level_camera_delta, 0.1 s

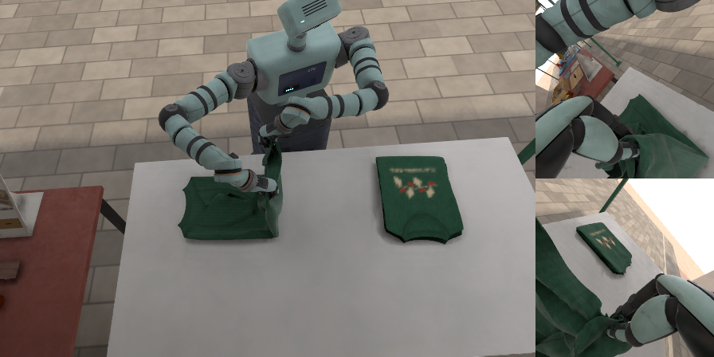R -32 1001 512, 4 100 0, 100 -4 -3, 1, tips 14 27 105, 18 40 105, 7 41 107. L -28 1000 710, 5 100 0, 100 -5 -2, 0, tips 12 -30 106, 17 -43 106, 3 -43 104. Base. Camera 1284, -3 87 50, 100 4 0

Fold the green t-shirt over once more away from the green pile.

R510500501500500500499t501525491i498486494m497490495 L511500500500500500500t503475489i499517492m501505498 B497491501
